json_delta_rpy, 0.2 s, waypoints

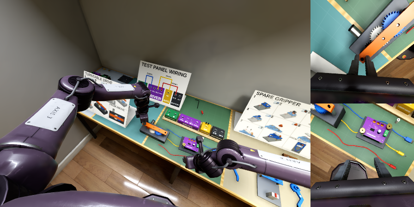R 372 -120 123, 35 12 -93, 32 -95 -1, 60. L 564 181 84, 0 0 -100, -92 -38 0, 15. Base. Camera 134 16 778, 65 14 -75, 20 -98 0

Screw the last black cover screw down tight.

{"right": {"position": {"x": -0.1, "y": 0.0, "z": 0.0}}, "left": {"position": {"x": -0.1, "y": 0.3, "z": 0.2}, "rotation": {"roll": 0.1, "pitch": -0.2, "yaw": 26.0}}}
